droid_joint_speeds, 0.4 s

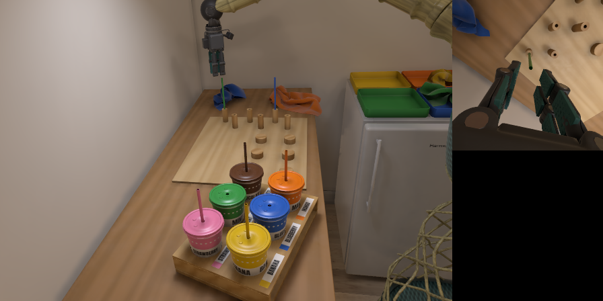R joints 123 34 30 63 -46 -73 -21, 923 -465 1045, 0 0 -100, -47 88 0, 34. Torso joints 635. Camera 555 854 1438, 23 -84 -49, -97 -22 -8

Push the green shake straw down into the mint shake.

[-0.02, 0.00, -0.01, 0.01, 0.00, 0.04, 0.00, 0.67, 0.000]
